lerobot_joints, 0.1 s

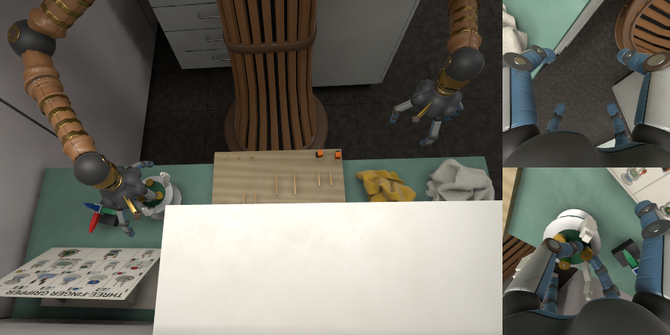R joints 72 69 -101 105 67 -86 134, 603 -416 137, 0 0 -100, -15 -99 0, 24, tips 0 -22 179, 115 0 177, 1 22 178, -115 0 177. L joints -59 -55 67 130 50 -97 103, 340 499 109, 0 0 -100, -1 -100 0, 150, tips 0 85 179, 85 0 179, 0 -84 179, -84 0 179. Torso joints 499. Base. Camera 861 50 1125, -33 -10 -94, -1 99 -10
{"right_j1.pos": 72.3, "right_j2.pos": 69.0, "right_j3.pos": -100.8, "right_j4.pos": 105.0, "right_j5.pos": 66.7, "right_j6.pos": -85.6, "right_j7.pos": 134.1, "right_grip.pos": 12, "right_thumb_x.pos": 0.0, "right_thumb_y.pos": -21.7, "right_thumb_z.pos": 179.1, "right_index_x.pos": 115.1, "right_index_y.pos": 0.3, "right_index_z.pos": 176.9, "right_middle_x.pos": 0.7, "right_middle_y.pos": 22.1, "right_middle_z.pos": 178.4, "right_ring_x.pos": -115.4, "right_ring_y.pos": 0.2, "right_ring_z.pos": 177.4, "left_j1.pos": -59.1, "left_j2.pos": -55.2, "left_j3.pos": 67.2, "left_j4.pos": 130.1, "left_j5.pos": 49.7, "left_j6.pos": -97.0, "left_j7.pos": 103.5, "left_grip.pos": 77, "left_thumb_x.pos": 0.0, "left_thumb_y.pos": 84.9, "left_thumb_z.pos": 179.1, "left_index_x.pos": 84.6, "left_index_y.pos": 0.4, "left_index_z.pos": 179.2, "left_middle_x.pos": 0.1, "left_middle_y.pos": -84.4, "left_middle_z.pos": 179.4, "left_ring_x.pos": -84.4, "left_ring_y.pos": 0.0, "left_ring_z.pos": 179.2, "t1.pos": 498.6, "forward.pos": 0.0, "left.pos": 0.0, "turn_left.pos": 0.0}

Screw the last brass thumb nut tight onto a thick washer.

{"right_j1.pos": 71.6, "right_j2.pos": 72.1, "right_j3.pos": -103.2, "right_j4.pos": 105.0, "right_j5.pos": 68.9, "right_j6.pos": -82.5, "right_j7.pos": 110.9, "right_grip.pos": 14, "right_thumb_x.pos": 0.0, "right_thumb_y.pos": -23.7, "right_thumb_z.pos": 178.1, "right_index_x.pos": 117.2, "right_index_y.pos": 0.3, "right_index_z.pos": 175.9, "right_middle_x.pos": 1.0, "right_middle_y.pos": 23.4, "right_middle_z.pos": 177.3, "right_ring_x.pos": -117.4, "right_ring_y.pos": 0.2, "right_ring_z.pos": 176.4, "left_j1.pos": -59.1, "left_j2.pos": -55.2, "left_j3.pos": 67.1, "left_j4.pos": 130.1, "left_j5.pos": 49.6, "left_j6.pos": -96.9, "left_j7.pos": 103.5, "left_grip.pos": 77, "left_thumb_x.pos": 0.0, "left_thumb_y.pos": 85.1, "left_thumb_z.pos": 179.1, "left_index_x.pos": 84.5, "left_index_y.pos": 0.3, "left_index_z.pos": 179.2, "left_middle_x.pos": 0.1, "left_middle_y.pos": -84.7, "left_middle_z.pos": 179.4, "left_ring_x.pos": -84.7, "left_ring_y.pos": 0.0, "left_ring_z.pos": 179.2, "t1.pos": 499.3, "forward.pos": 0.0, "left.pos": 0.0, "turn_left.pos": 0.0}
